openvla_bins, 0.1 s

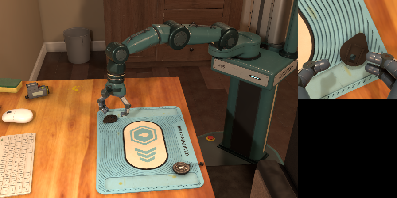R -125 54 1399, -8 93 36, -93 -20 31, 49, tips 0 -32 111, 10 32 111, -10 32 111. Camera 798, 1 -86 -52

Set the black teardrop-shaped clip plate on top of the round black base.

127 130 129 128 128 128 125 128 128 128 128 128 128 128 128 128
